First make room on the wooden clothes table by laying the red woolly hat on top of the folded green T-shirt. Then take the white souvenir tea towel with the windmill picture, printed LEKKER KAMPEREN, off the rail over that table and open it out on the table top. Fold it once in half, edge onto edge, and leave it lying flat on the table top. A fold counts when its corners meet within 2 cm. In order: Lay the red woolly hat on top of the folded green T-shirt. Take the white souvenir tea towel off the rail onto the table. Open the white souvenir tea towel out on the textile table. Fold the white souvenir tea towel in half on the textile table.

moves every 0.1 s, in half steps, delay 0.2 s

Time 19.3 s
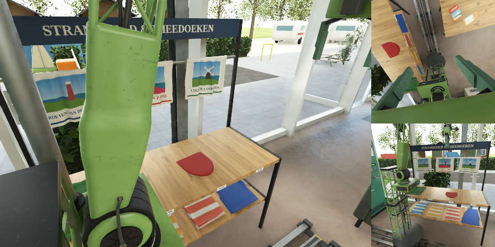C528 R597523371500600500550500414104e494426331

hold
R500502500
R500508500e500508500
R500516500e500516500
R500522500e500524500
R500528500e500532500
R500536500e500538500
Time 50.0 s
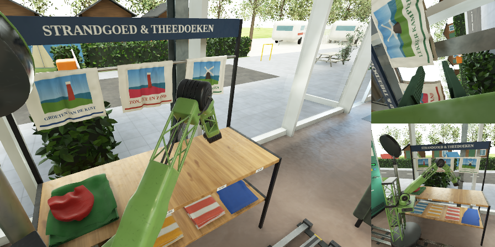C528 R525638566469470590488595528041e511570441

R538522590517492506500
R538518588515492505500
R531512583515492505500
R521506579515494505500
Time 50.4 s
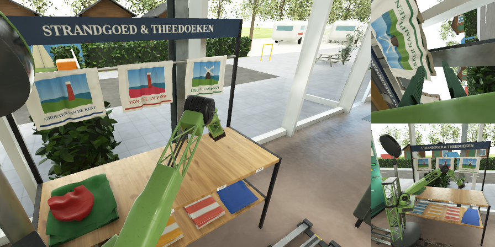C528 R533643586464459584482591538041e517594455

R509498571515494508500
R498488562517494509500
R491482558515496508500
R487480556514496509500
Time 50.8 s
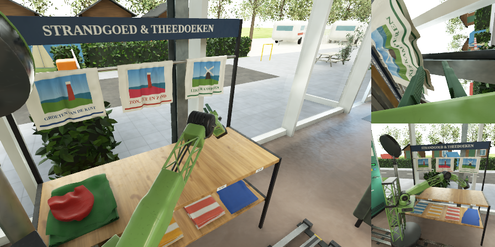C528 R538644604461448576476585546041e520618466

R487478551514496509500
R487486542510496507500
R494490522
R497492506503500503500
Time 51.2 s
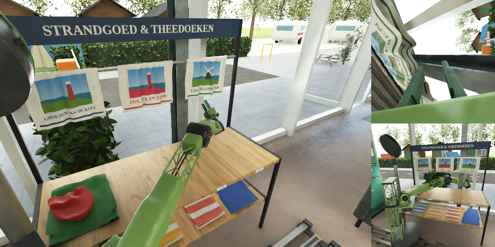C528 R535640616461438568470579554041e518638473

hold
hold
R505488490
R508476482
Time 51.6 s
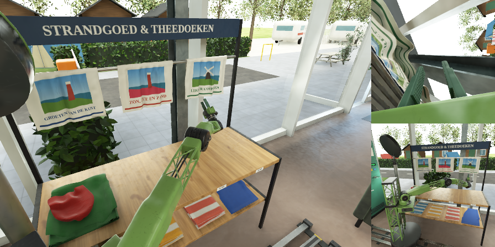C528 R534639619461436566467577555041e516644475

R508464482
R505466490
R503464494
R502462496
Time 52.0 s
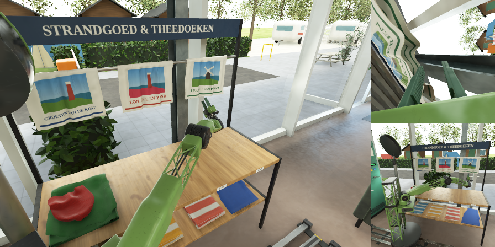C528 R536635616462435566467576556041e517638473

R502462496
R502464496
R500466500
R496466504
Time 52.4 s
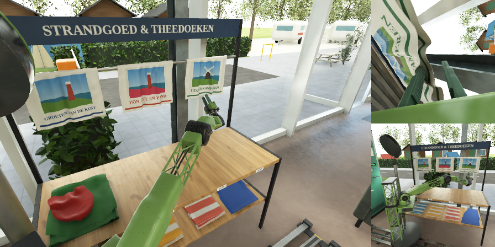C528 R536626614462435566467576556041e517632472

R497480506
R500494503
hold
hold
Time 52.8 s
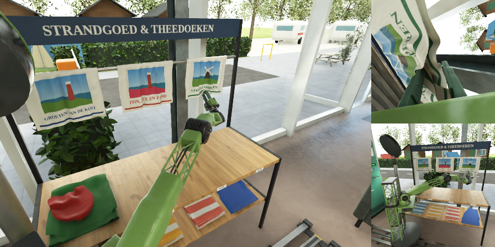C528 R536620615461435566467576556041e516629471

hold
R499500501500500500460
R497496503
R497496506
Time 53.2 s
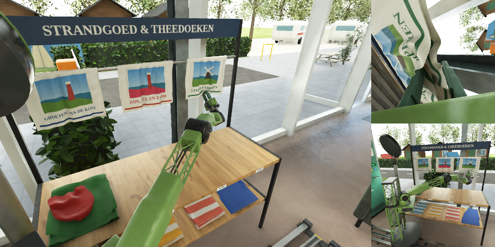C528 R536620615462436566467576555041e516629471

R498496504
hold
hold
hold
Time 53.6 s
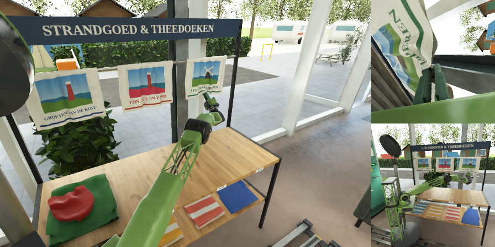C528 R535620616462436566467576555003e516630471

R499500501
hold
hold
hold
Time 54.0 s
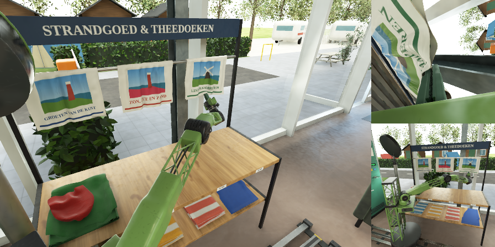C528 R535619616462435566467576556003e516630472

R502522496492500494500
R503548494483500488500
R506570492475500485500
R504590493471500483500
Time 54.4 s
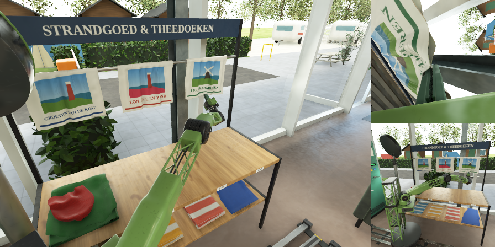C528 R535621616461438567468578554003e516628471

R507590488468500481500
R509588486465500480500
R511584482465500480500
R512582481467498479500
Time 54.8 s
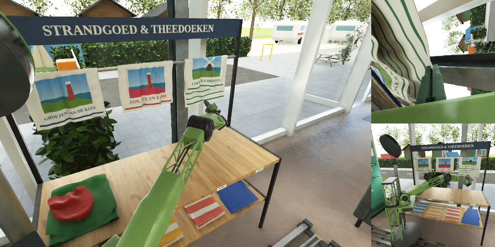C528 R536639614455457578479590537003e520622467

R515578475467498479500
R515578475465500480500
R514578476465500480500
R515578475465500480500
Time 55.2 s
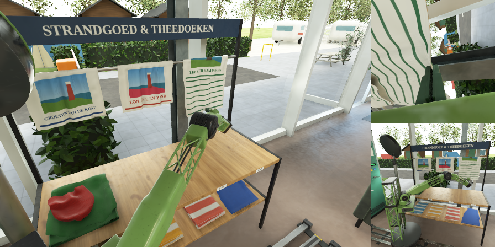C528 R539657609450485585493599513003e524616463

R518576469465500480500
R520574465465500480500
R524572461467500479500
R524570458467500479500
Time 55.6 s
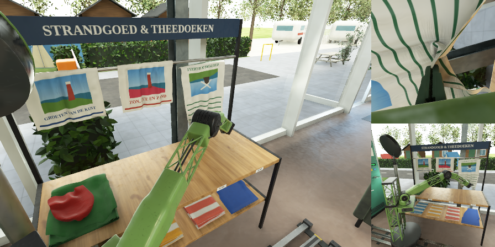C528 R543674603450514586507599488003e526611459

R524568456465500480500
R527566453467500482500
R530564450467500482500
R533562444465500480500
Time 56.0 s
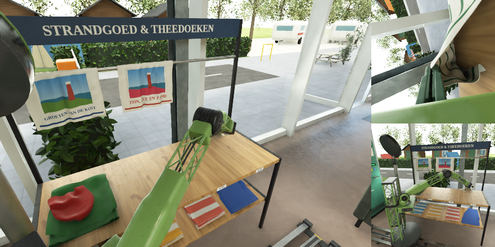C528 R548689594454541579521591464002e528607456

R536556436465500480500
R542550428467500479500
R548544417467500479500
R553538410465500480500
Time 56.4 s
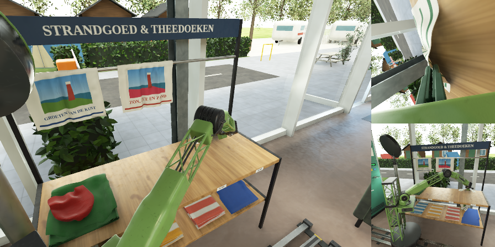C528 R555703582462565566533576444002e529604454

R557532403467500482500
R557526400471498483500
R557518400478498488500
R556510404485500492500
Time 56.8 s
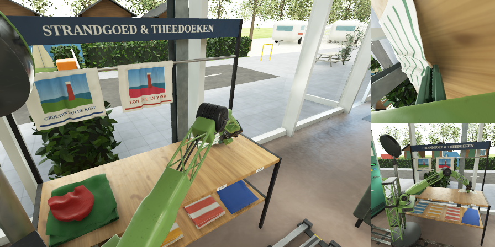C528 R567712563473584548542555428002e532598449

R557504403490500495500
R556502404493500496500
R557504403492500497500
R554502403490500495500
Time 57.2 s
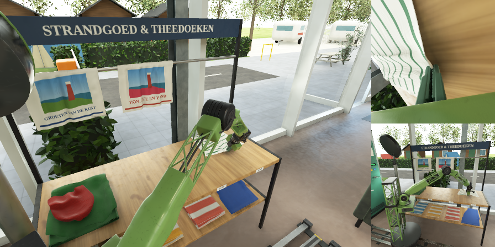C528 R579714541478590537546543422002e538591440

R554504403490500495500
R554502406490500495500
R554500408493500496500
R549502415493500496500
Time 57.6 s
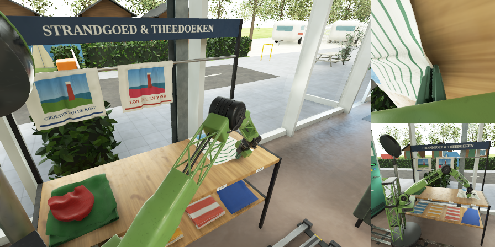C528 R591715520481593532547537420002e545585430

R540502432494500497500
R528502454494500497500
R515500475
hold
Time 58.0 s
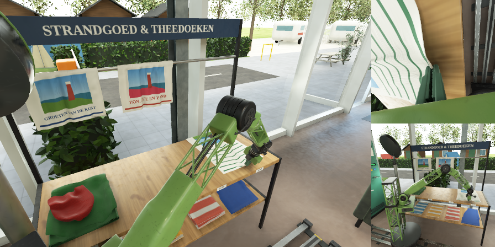C528 R602716502484595528548533418002e551580421

hold
hold
hold
hold
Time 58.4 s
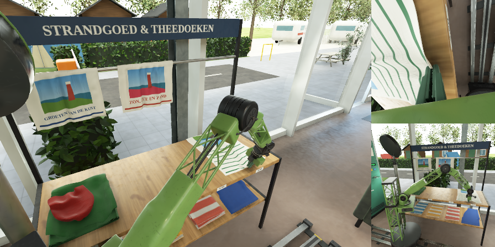C528 R604716499485595527548531418002e552580420

hold
hold
hold
hold
